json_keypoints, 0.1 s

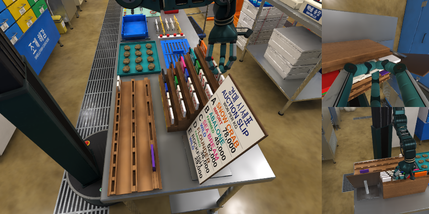R 543 -343 1032, -24 -45 -86, -74 -49 46, 3, tips 0 -6 150, 6 4 149, -13 8 152. Base. Camera 115 -682 1411, 31 58 -75, 87 -49 -3
{"arm": {"points": [571.9, -289.2, 1134.9, 551.3, -337.4, 1026.3, 534.5, -348.5, 1036.8], "thumb": [0.0, -6.3, 149.6], "index": [6.3, 3.6, 149.2], "middle": [-13.3, 7.7, 152.4]}, "base": [0.0, 0.0, 0.000]}

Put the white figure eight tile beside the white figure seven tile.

{"arm": {"points": [572.2, -289.2, 1134.7, 552.5, -336.8, 1025.6, 533.9, -349.1, 1037.3], "thumb": [0.0, 7.2, 141.0], "index": [-10.4, -6.2, 136.5], "middle": [11.9, -6.5, 135.3]}, "base": [0.1, 0.1, 0.000]}
